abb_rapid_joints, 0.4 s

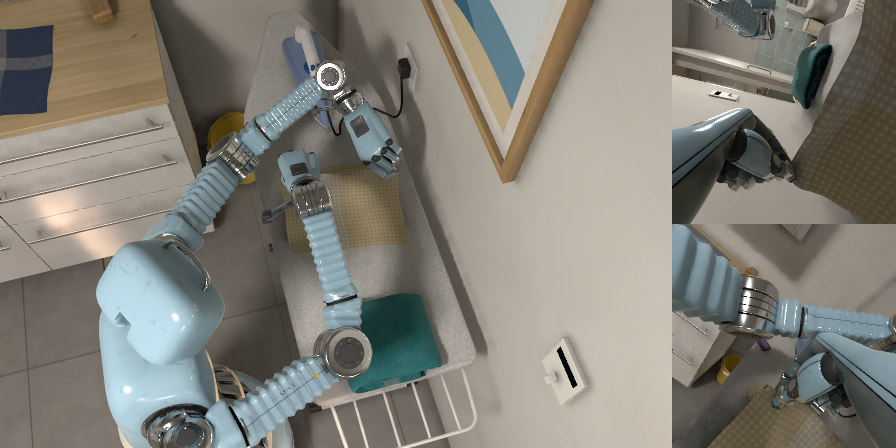R joints 97 4 -50 81 77 -65 3, 383 350 1023, -1 -1 -100, 1 100 -1, 0, tips 16 76 127, 19 90 126, 7 72 69, -9 65 58, -22 62 51. L joints 53 62 2 65 105 -94 -98, 610 335 1019, 57 -3 -82, 1 100 -3, 0, tips 19 -78 126, 19 -92 126, 6 -61 79, -10 -64 57, -22 -63 51. Torso joints 310. Camera 289 -427 2337, 11 44 -89, 97 -26 -1
T_ROB_R: MoveAbsJ [96.6,3.5,-50.2,81.2,76.8,-64.7,3.4], vmax, fine, tool0;
T_ROB_R: g_MoveTo 0.0;
T_ROB_R: Set_thumb [15.9,75.8,127.0];
T_ROB_R: Set_index [18.6,90.5,126.2];
T_ROB_R: Set_middle [6.8,71.8,69.4];
T_ROB_R: Set_ring [-9.5,64.6,57.9];
T_ROB_R: Set_little [-21.9,62.3,51.0];
T_ROB_L: MoveAbsJ [53.4,61.8,2.5,64.5,104.8,-93.8,-98.4], vmax, fine, tool0;
T_ROB_L: g_MoveTo 0.0;
T_ROB_L: Set_thumb [18.8,-77.7,126.5];
T_ROB_L: Set_index [18.7,-92.1,125.8];
T_ROB_L: Set_middle [6.0,-61.0,79.4];
T_ROB_L: Set_ring [-10.0,-64.5,57.3];
T_ROB_L: Set_little [-21.8,-62.8,50.6];
Set_torso [310.0];

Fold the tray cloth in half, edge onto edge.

T_ROB_R: MoveAbsJ [104.7,-0.7,-46.0,71.1,80.1,-66.8,0.9], vmax, fine, tool0;
T_ROB_R: g_MoveTo 0.1;
T_ROB_R: Set_thumb [17.6,93.4,120.2];
T_ROB_R: Set_index [22.2,73.6,119.7];
T_ROB_R: Set_middle [6.9,70.5,68.3];
T_ROB_R: Set_ring [-9.6,64.1,58.4];
T_ROB_R: Set_little [-21.2,62.4,51.7];
T_ROB_L: MoveAbsJ [63.5,64.8,0.4,53.8,104.1,-100.5,-100.5], vmax, fine, tool0;
T_ROB_L: Set_thumb [16.8,-86.8,122.4];
T_ROB_L: Set_index [19.7,-85.0,123.7];
T_ROB_L: Set_middle [7.4,-62.1,74.6];
T_ROB_L: Set_ring [-10.2,-64.7,57.7];
T_ROB_L: Set_little [-21.8,-62.8,49.7];
